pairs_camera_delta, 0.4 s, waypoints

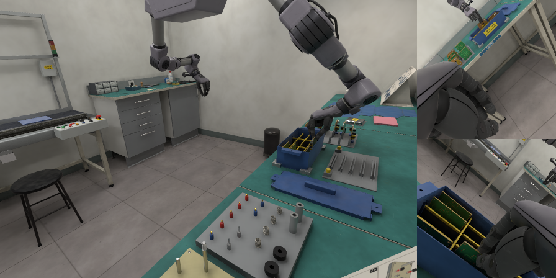R 439 -13 850, -6 89 45, -82 -30 49, 0, tips 15 41 123, 21 51 126, 5 51 125, -12 43 56, -28 41 51. L -33 -311 1443, 16 93 33, -68 -14 72, 8, tips 15 -35 124, 21 -58 125, 5 -58 125, -11 -40 66, -27 -38 59. Base. Camera 427, -6 -93 -36

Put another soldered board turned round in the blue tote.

R: position x=-1 y=+4 z=+1 rotation rx=-0.1 ry=+0.0 rz=+0.6 thumb thumb_x=+6 thumb_y=+31 thumb_z=-17 index index_x=-2 index_y=-23 index_z=-12 middle middle_x=+0 middle_y=-13 middle_z=-7 ring ring_x=+0 ring_y=-1 ring_z=+0 little little_x=+0 little_y=+0 little_z=+0 | L: position x=+0 y=+0 z=+0 grip=+1 thumb thumb_x=+0 thumb_y=+0 thumb_z=+0 index index_x=+0 index_y=+0 index_z=+0 middle middle_x=+0 middle_y=+0 middle_z=+0 ring ring_x=+0 ring_y=+0 ring_z=+0 little little_x=-1 little_y=+0 little_z=+0 | base forward=+0 left=+0 turn_left=+0.0
